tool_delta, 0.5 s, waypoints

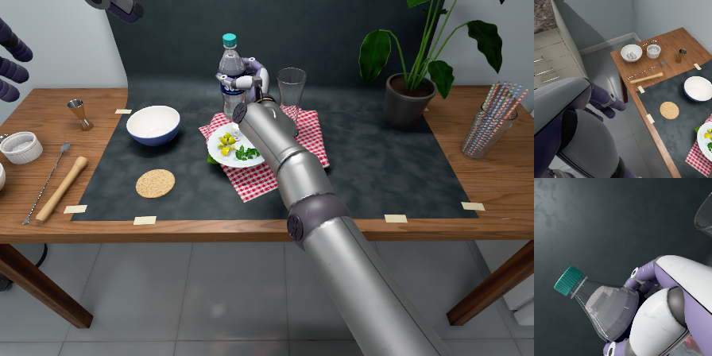R -100 433 775, -83 0 56, 56 0 83, 60, tips 14 17 137, 26 93 138, 6 94 138, -16 96 134. L -171 118 269, 35 86 38, 93 -36 -4, 106, tips 17 12 136, 28 -114 137, 6 -115 138, -18 -115 134. Camera 635, 0 74 67, 100 1 0

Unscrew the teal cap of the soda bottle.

R570448490510500500485t507535491i498480498m500486498r500494500 L510507525485479542463t500478501i498520501m500523500r502523500
